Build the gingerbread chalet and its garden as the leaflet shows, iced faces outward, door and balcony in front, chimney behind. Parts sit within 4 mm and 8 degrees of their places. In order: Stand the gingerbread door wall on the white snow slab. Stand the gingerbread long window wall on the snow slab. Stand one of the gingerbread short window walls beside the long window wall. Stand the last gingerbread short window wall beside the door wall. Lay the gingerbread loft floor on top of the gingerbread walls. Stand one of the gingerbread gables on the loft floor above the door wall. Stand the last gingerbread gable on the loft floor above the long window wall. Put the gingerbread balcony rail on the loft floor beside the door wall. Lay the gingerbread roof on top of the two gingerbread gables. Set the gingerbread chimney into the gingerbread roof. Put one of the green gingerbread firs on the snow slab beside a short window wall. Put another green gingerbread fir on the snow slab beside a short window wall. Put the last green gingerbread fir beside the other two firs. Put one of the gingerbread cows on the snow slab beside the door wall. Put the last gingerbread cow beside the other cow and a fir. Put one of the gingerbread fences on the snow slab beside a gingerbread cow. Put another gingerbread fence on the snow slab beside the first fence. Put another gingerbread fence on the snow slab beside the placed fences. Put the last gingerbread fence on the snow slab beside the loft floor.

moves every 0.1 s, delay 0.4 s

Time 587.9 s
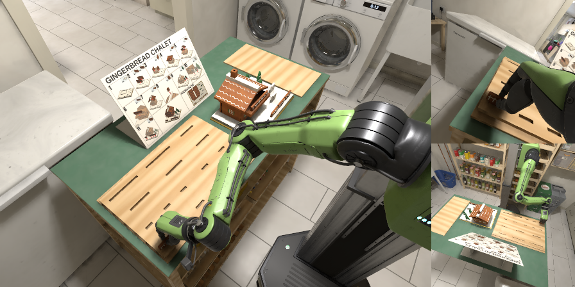C552 R460695319475597500423481560000t516537624i517555626m506544564r490541557e520651376

R500472501e498475501
R500471501e498475501
R500474501e499476500
R500476500e500478500
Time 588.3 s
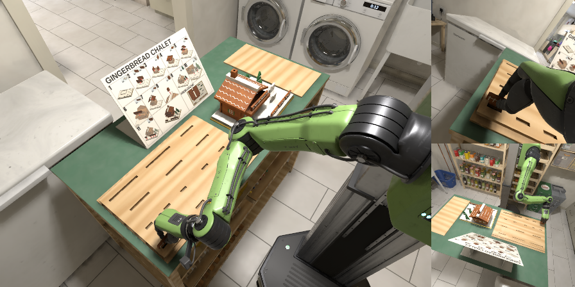C552 R459690319475597500423481560000t515537624i517555626m506545562r490542556e520647376

R500476500e500477500
R500477500e500478500
R500477501e500477500
R500477501e500477501
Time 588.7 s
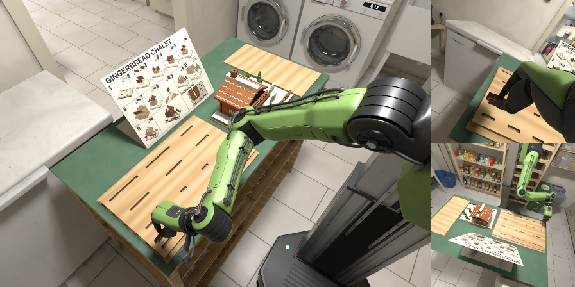C552 R459678319475597500423480560000t515537624i517555626m506545562r490542556e520636376

R500476501e500477500
R500476500t502509497r500501500e500477500
R500477500e500478500
R500481500e501479500
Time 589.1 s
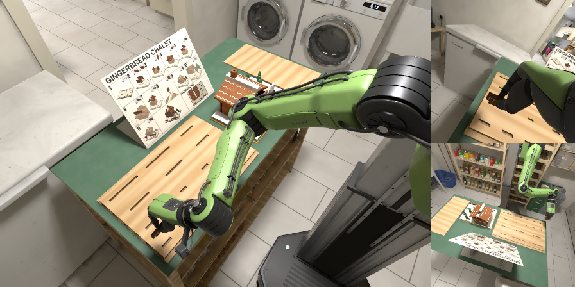C552 R459668319475597500423480560000t515537624i517555626m506545562r490542556e520626376

R500487501e502483500
R501493501
R501498500
hold
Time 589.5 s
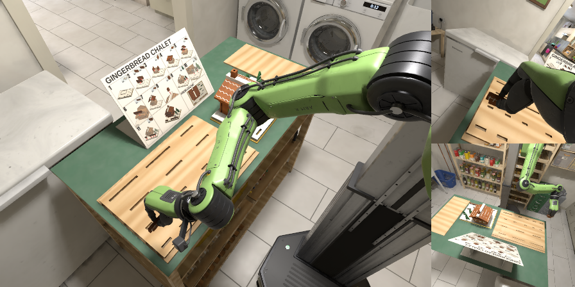C552 R459658319475597500423480560000t516537624i517555626m506545562r490543556e520616376

hold
hold
hold
B498500500
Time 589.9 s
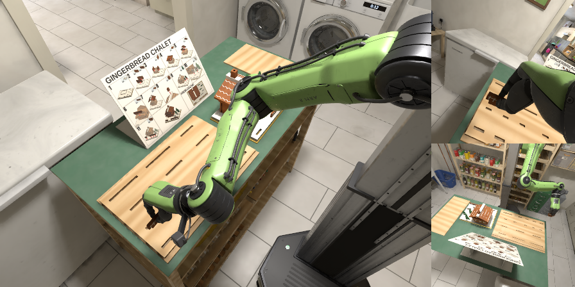C552 R460655320475597500423480560000t516537624i517555626m506545562r490543556e520611376

B492500500
B484500500
B476500500
B469500499
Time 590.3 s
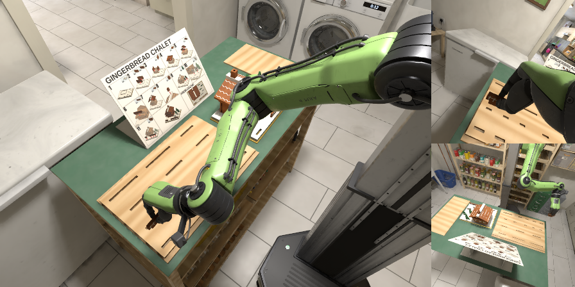C552 R460655319475597500423480560000t516537624i517555626m506545562r490543556e520611376

B462500499
B455500499
B449500500
B444500499
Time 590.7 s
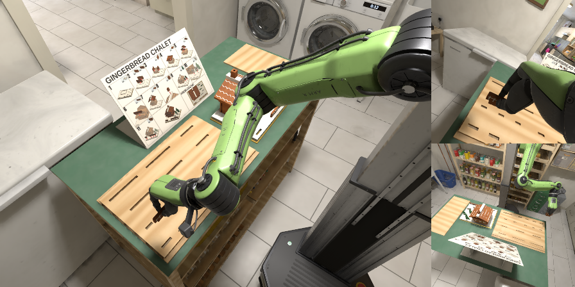C552 R464655325475597500423480560000t516537624i517555626m506545562r490543556e524611381

B439500499
B435500499
B432500499
B430500499
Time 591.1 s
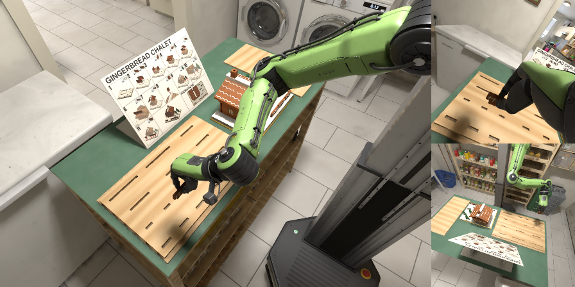C552 R475655342475597500423480561000t516537624i517555626m506545562r490543556e535611396

B428500499
B427500499
B427500499
B429500499
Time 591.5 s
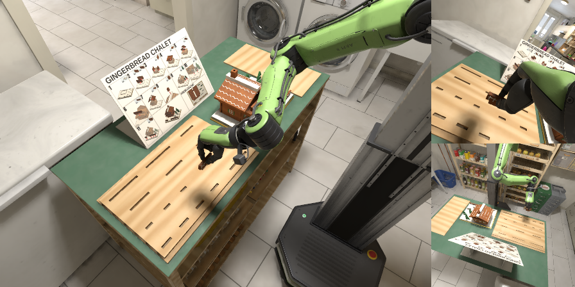C552 R491655366475597500423480561000t516537624i517555626m506545562r490543556e550611419

B431500499
B433500499
B436500499
B441500499
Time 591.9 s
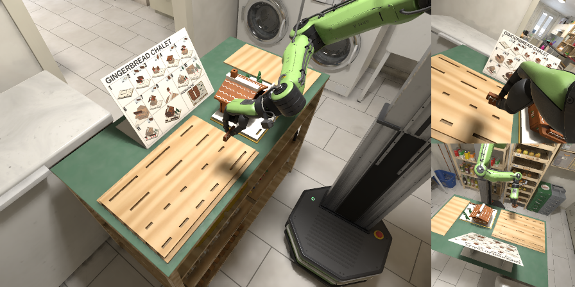C552 R509655392475597500423480561000t516537624i517555626m506545562r490543556e568611445

B446500499
B452500499
B458500499
B464500500
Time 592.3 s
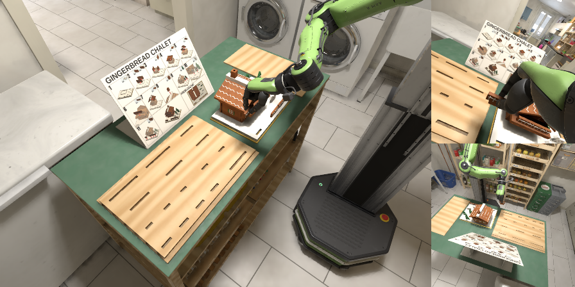C552 R526655416475597500423480561000t516537624i517555626m506545562r490543556e585611469

B471500500
Rt503509497 B479500500
B487500500
B494500500
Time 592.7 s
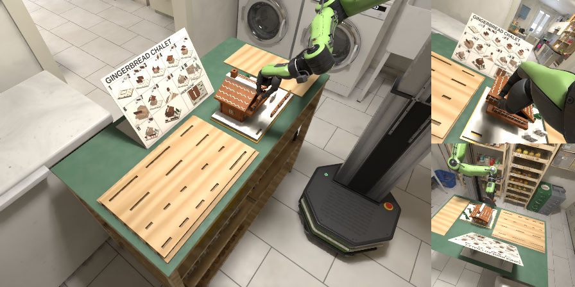C552 R537655432475597500424480561000t516537624i517555626m506545562r490543556e598611486

hold
hold
hold
hold
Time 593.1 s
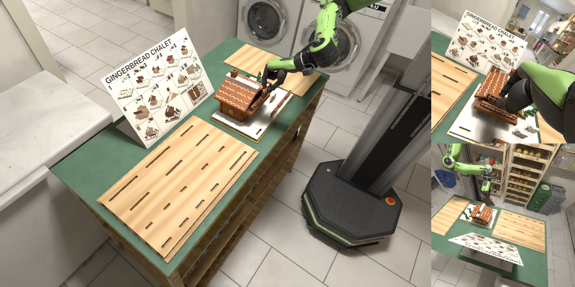C552 R542655439475597500424480561000t517537624i517555626m506545562r490543556e603611494

hold
hold
hold
R500500498501500499500
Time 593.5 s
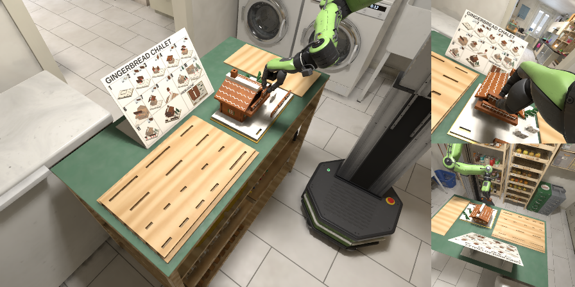C552 R542655439475597500424480561000t517537624i517555626m506545562r490543556e603611494

R501500497501500498500
R502500496502499497500
R502501494503498496500
R501500491503498495500
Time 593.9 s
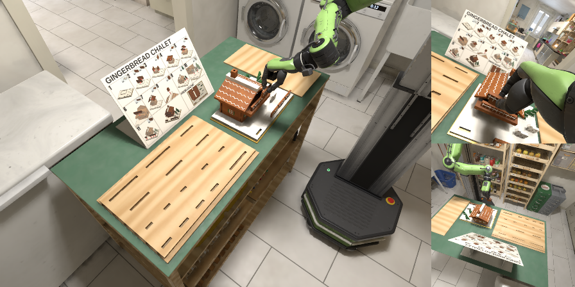C552 R542655439475597500423480561000t517537624i517555626m506545562r490543556e603611494

R501499488502498495500
R498496485500497497500
R495493485497497500500
R493492487496498503500
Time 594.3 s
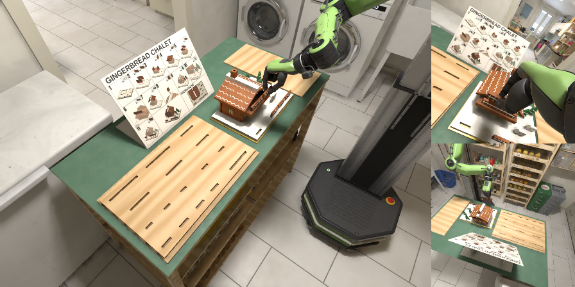C552 R543655437480598503422482559000t517537624i517555626m506545562r490543556e604614492

R494493491496499503500
R495495494496499503500
R496496496497499503500t501508497
hold
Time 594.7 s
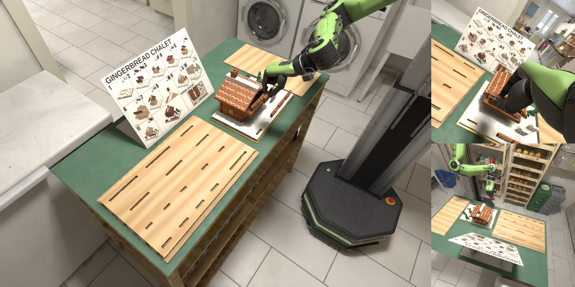C552 R541653430483598501419485557000t517537624i517555626m506545562r490543556e603617486

hold
hold
hold
hold
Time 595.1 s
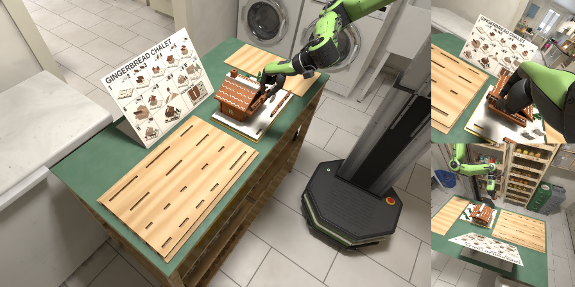C552 R539651428479598496419485556000t517537624i517555626m506545562r490543556e602616486

R501500500
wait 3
R500501500
R500506500e500506500
R501512500e500513500
R501518500e500519499
R500523499e501522499
R500528499e502524499
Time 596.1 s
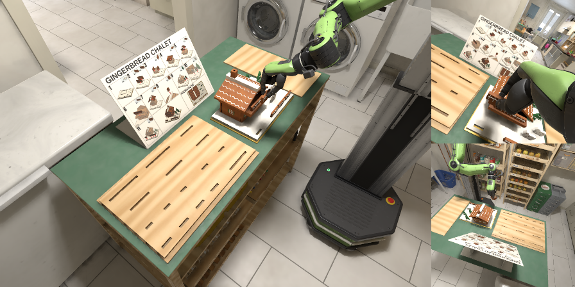C552 R539651428479598496419485556000t516537624i517555626m506545562r490543556e602616486

R500527499e501524499
R500525500e501523500
R500524499e500523500
R501522499e500523500
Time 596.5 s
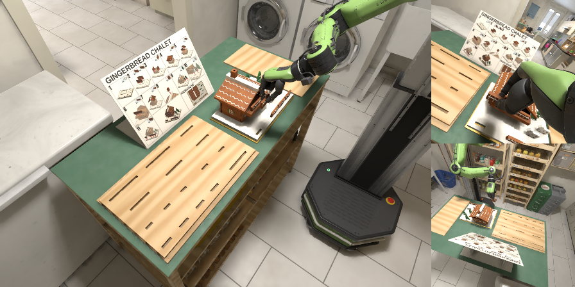C552 R540659428479598496419485556000t516537624i517555626m506545562r490543556e602624486

R501522499e500523500
R500523500e500523500
R500524500e500523500
R500523499e500523499
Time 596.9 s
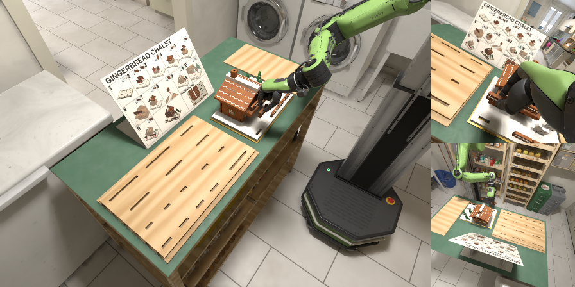C552 R539670428479598496419485556000t516537624i517555626m506545562r490543556e603634486

R501522499e500523499
R501521499e500522500
R501519499e499521500
R500514500e498518499
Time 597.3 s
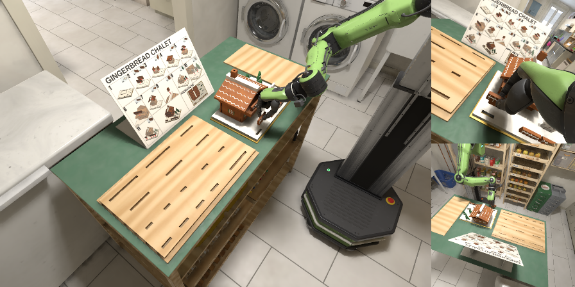C552 R539680428479598496419485556000t516537624i517555626m506545562r490543556e603644486

R500507500
hold
hold
hold
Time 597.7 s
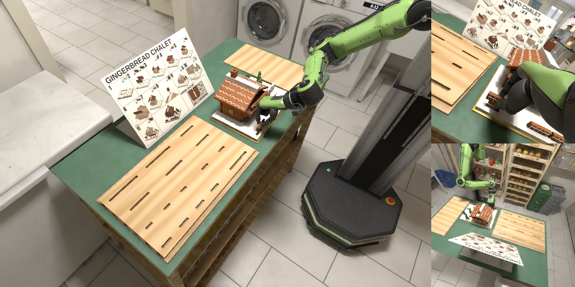C552 R540689428479598496419485556000t516537624i517555626m506545562r490543556e603654486

hold
hold
hold
R500501500
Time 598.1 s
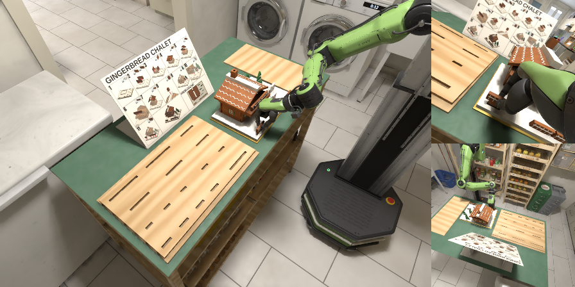C552 R540691428479598496419484556000t516537624i517555626m506545562r490543556e602656486

R500502500
R500503500e500504499
R500504500e499506499
R500504499e500506499
R500504499e500504499
R501504500e500504500
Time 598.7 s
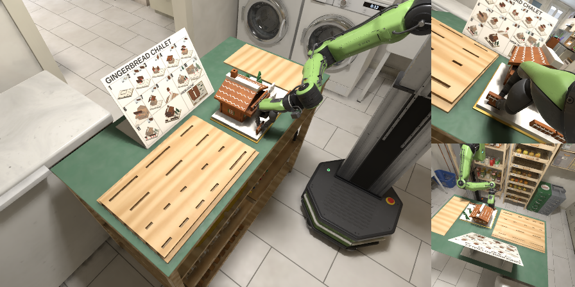C552 R539691428479598496419485556000t516537624i517555626m506545562r490543556e602656486

R501504500e500504500
R500505500e500504500
R500505500e500504499
R500504500e500504499
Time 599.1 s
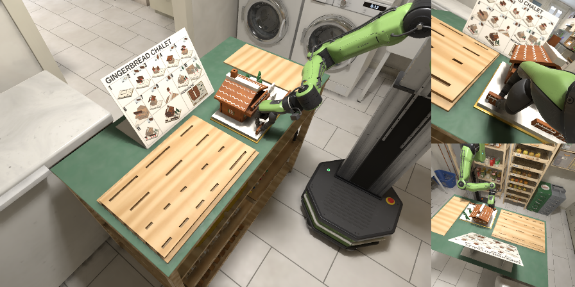C552 R539693428479598496419485556000t516537624i517555626m506545562r490543556e602658486

R500503500
R500502500
R500500500
Rt500508498i501490496
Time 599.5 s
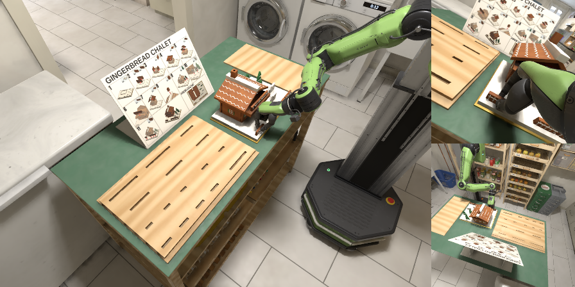C552 R539695428479598496419484556000t516537624i517555626m506545562r490543556e602660486

hold
hold
hold
Rt501506498i501494498
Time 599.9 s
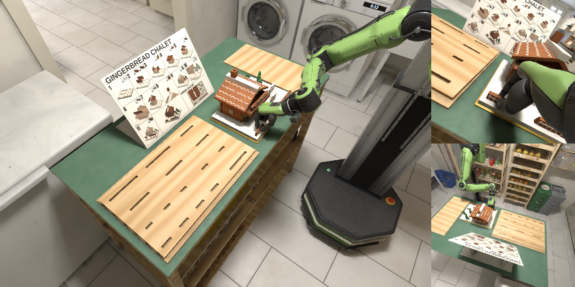C552 R539696428479598496419484556000t517537624i517555626m506545562r490543556e602661486

Rt500501500i500499500
Rt500499500i500501500
Rt500497500i500502500
Rt500496500i500503500
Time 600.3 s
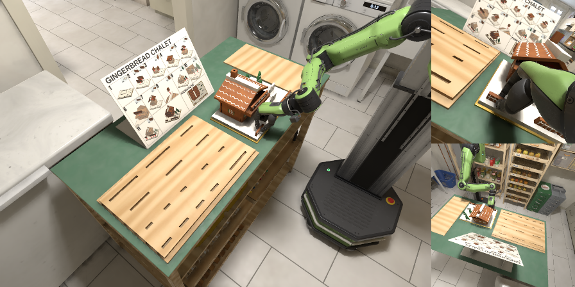C552 R539696428479598496419484556000t516536624i517554625m506545562r490543556e602661486

Rt500496500i499504500
Rt500498500i499505500m500500502r500499502
Rr500499505
Rt499500500m500499507r500497507
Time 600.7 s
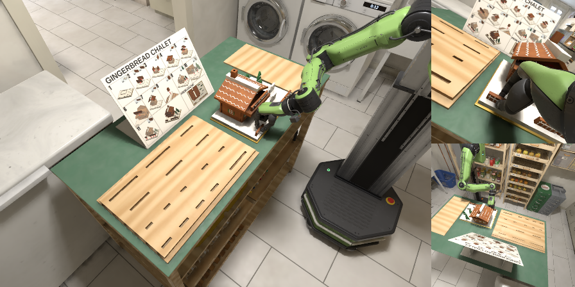C552 R539696428479598496419484556001t516535624i517556626m506545562r490543556e602661486

Rm500499504r500498507
Rm500499507
Ri500501500m500500505r500500503
Rm500500505
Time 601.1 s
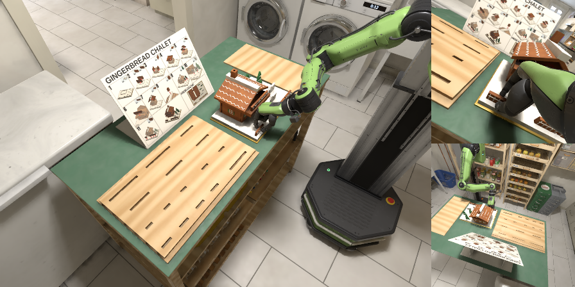C552 R539696428479598496419484556006t516531624i516561625m506545564r490542558e602661486

hold
Rm500500502
R500499500
R500496500e500496500
